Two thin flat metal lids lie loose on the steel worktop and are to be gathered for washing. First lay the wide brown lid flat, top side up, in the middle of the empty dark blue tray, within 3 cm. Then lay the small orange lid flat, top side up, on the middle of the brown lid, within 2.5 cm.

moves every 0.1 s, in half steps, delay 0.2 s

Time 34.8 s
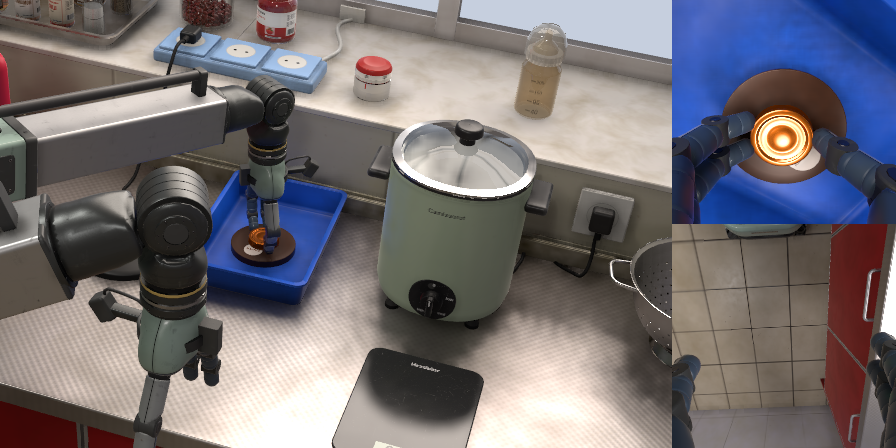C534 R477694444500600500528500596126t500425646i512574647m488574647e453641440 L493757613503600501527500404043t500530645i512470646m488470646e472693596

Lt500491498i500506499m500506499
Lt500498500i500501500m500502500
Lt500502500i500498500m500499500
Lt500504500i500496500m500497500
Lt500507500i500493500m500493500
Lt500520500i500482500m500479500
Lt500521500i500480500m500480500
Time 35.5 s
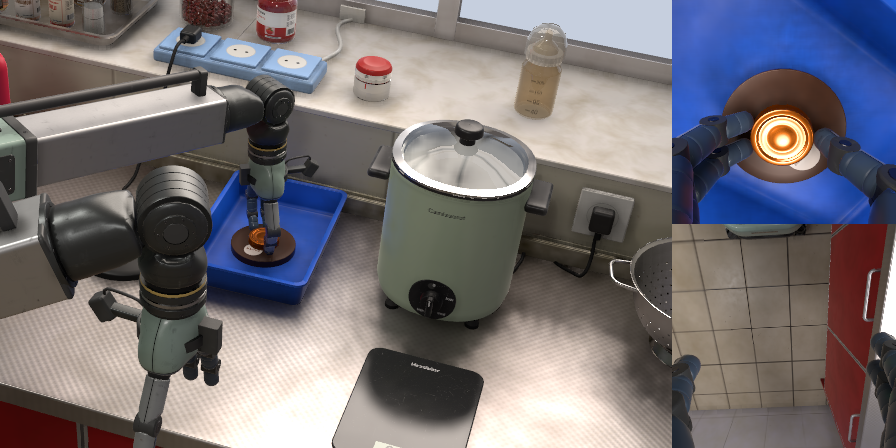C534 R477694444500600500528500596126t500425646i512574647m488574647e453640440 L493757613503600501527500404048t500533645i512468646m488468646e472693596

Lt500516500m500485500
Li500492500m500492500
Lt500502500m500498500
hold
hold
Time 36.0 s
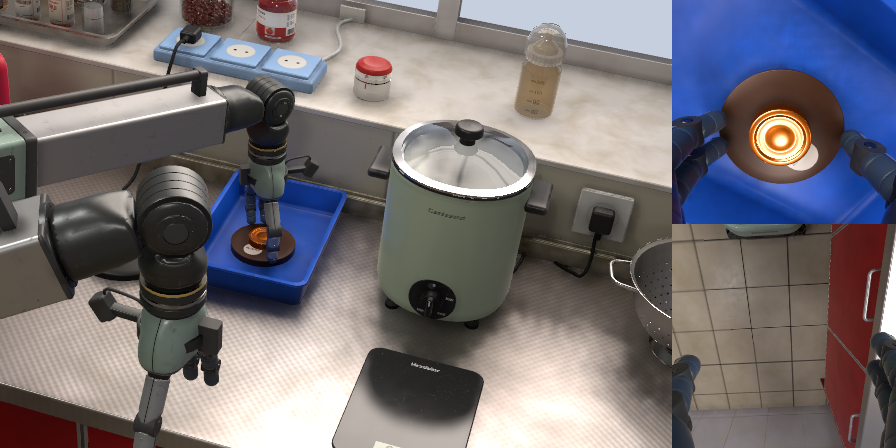C534 R477694444500600500528500596126t500425646i512574647m488574647e453641440 L493757613503600501527500404090t500554646i512447647m488447647e472693596

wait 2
L499490497
L500472500
L498446499
L497414497
L492388491
L481374481
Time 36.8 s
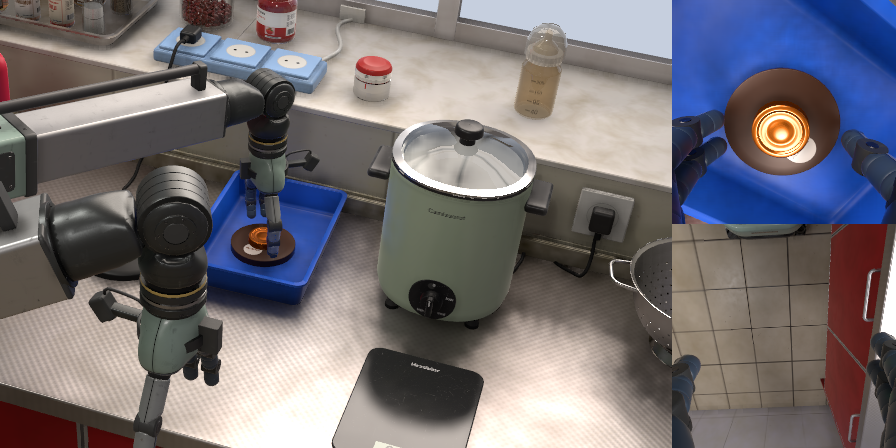C534 R477694444500600500528500596126t500425646i512574647m488574647e453641440 L493751613503600501527500404090t500554646i512447647m488447647e472688596

L471372474
L461384465
L455402463
L459426464
L469448473
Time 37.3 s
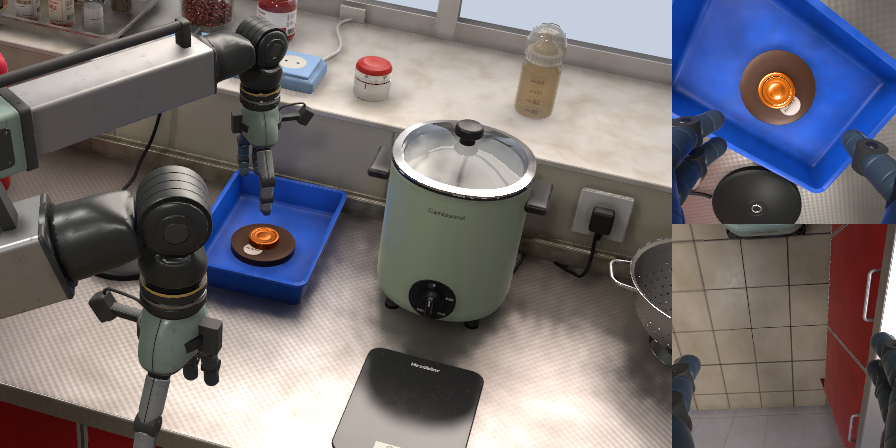C534 R477694444500600500528500596126t500425646i512574647m488574647e453641440 L487728608503600501527500404090t500554646i512447647m488447647e466669591

L480470483
L490484491
hold
hold
hold
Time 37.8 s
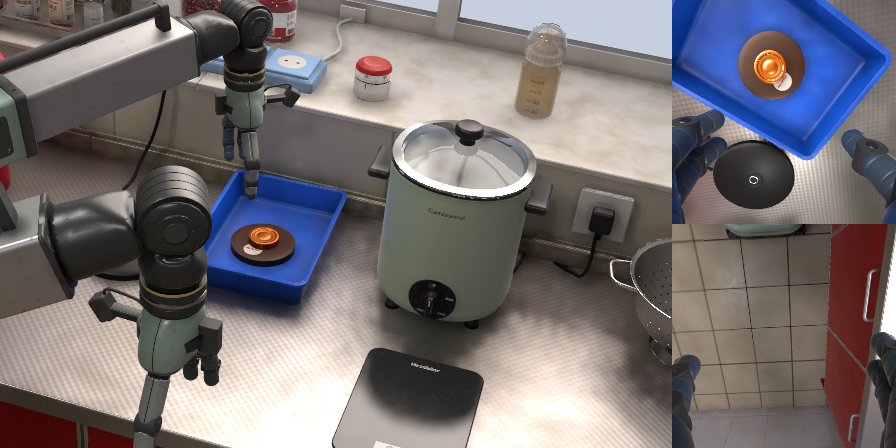C534 R477694444500600500528500596126t500425646i512574647m488574647e453641440 L483722605503600501527500404090t500554646i512447647m488447647e463664588

hold
hold
hold
hold
hold
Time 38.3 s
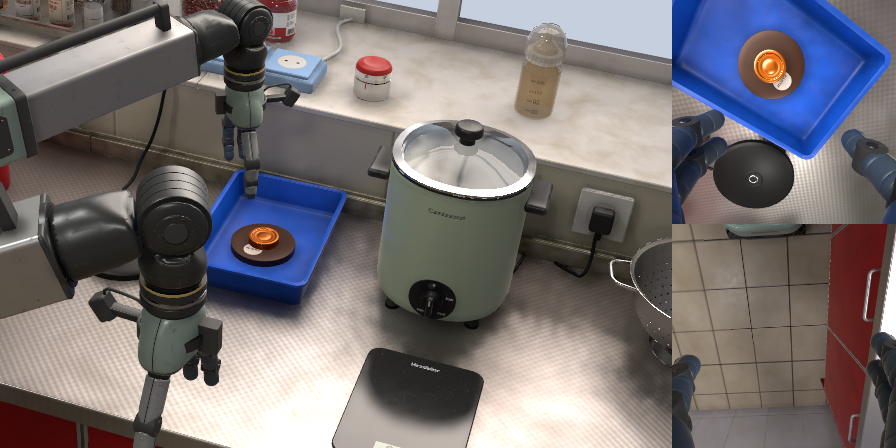C534 R477694444500600500528500596126t500425646i512574647m488574647e453640440 L483722605503600501527500404090t500554646i512447647m488447647e463663588

hold
hold
hold
hold
hold
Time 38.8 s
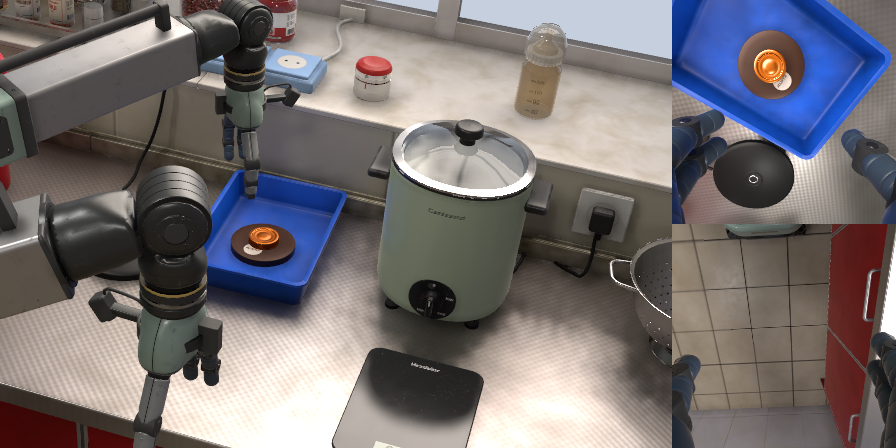C534 R477694444500600500528500596126t500425646i512574647m488574647e453640440 L483722605503600501527500404090t500554646i512447647m488447647e463663588

done
